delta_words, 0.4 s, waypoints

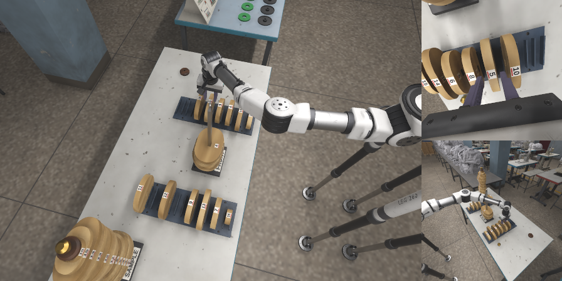R 5 923 733, -1 100 0, -97 0 25, 36. Base. Camera 1057, 1 88 48, 100 -1 0

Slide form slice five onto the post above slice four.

R left 2 down 32 near 3 tipaway 0
